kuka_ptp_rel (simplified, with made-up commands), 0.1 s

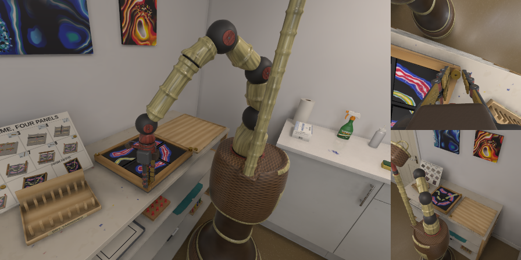R joints -52 13 38 95 0 34 -148, 348 414 927, 0 0 -100, -36 93 0, 33. Torso joints 269. Base. Camera -106 883 1515, 41 -79 -45, -86 -51 10

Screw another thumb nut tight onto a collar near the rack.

PTP_REL {A1 0.01, A2 0.03, A3 -0.03, A4 -0.04, A5 0.04, A6 0.09, A7 -0.35}
GRIP(0.0)
